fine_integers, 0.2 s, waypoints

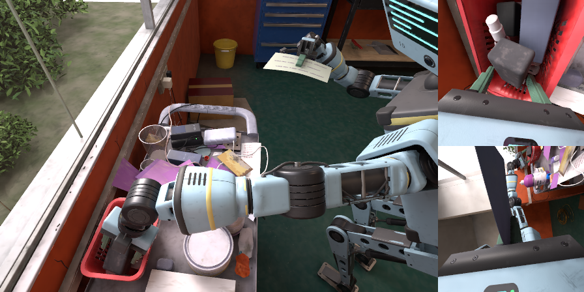R 532 110 1047, -39 92 2, 2 3 -100, 2. L 475 869 848, 22 40 -89, -81 -44 -39, 70. Camera 135 859 1458, 51 -48 -71, -68 -73 0
53184,11000,104744,-15187,-3336,2877,169,47472,86882,84837,-23280,13104,40,6953

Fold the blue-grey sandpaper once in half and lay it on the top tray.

53195,10996,104739,-15183,-3324,2888,6,47303,86633,85737,-23293,13105,40,6950
